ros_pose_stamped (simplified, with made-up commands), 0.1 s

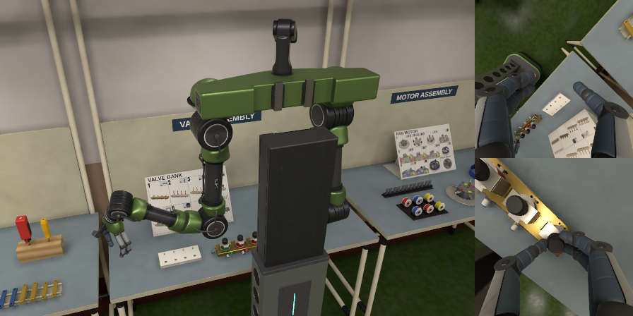R 321 -112 899, 18 17 -97, 74 -67 3, 17, tips 0 -17 144, 12 17 146, -12 19 147. L 122 581 1137, 0 0 -100, 82 57 0, 60, tips 0 39 145, 12 -38 146, -12 -38 147. Base. Camera -1059 483 2111, 84 -26 -48, -30 -95 0
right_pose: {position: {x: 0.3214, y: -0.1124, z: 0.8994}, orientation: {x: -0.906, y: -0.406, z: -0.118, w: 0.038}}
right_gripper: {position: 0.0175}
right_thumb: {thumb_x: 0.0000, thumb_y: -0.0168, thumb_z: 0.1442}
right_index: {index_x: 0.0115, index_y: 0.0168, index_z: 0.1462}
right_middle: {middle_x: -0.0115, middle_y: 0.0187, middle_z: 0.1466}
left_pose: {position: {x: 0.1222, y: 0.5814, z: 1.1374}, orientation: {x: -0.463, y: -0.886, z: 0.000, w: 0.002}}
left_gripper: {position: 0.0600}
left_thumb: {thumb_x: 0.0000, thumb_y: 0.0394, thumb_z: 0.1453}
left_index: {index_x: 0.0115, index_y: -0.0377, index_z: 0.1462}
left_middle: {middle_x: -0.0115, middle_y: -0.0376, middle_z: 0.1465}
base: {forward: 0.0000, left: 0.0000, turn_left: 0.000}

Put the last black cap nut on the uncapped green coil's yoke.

right_pose: {position: {x: 0.3222, y: -0.1101, z: 0.8973}, orientation: {x: -0.906, y: -0.406, z: -0.116, w: 0.039}}
right_gripper: {position: 0.0025}
right_thumb: {thumb_x: 0.0000, thumb_y: 0.0015, thumb_z: 0.1368}
right_index: {index_x: 0.0115, index_y: 0.0018, index_z: 0.1403}
right_middle: {middle_x: -0.0115, middle_y: 0.0006, middle_z: 0.1397}
left_pose: {position: {x: 0.1221, y: 0.5815, z: 1.1374}, orientation: {x: -0.463, y: -0.886, z: 0.000, w: 0.002}}
left_gripper: {position: 0.0603}
left_index: {index_x: 0.0115, index_y: -0.0371, index_z: 0.1462}
left_middle: {middle_x: -0.0115, middle_y: -0.0379, middle_z: 0.1466}
base: {forward: 0.0001, left: -0.0001, turn_left: 0.000}
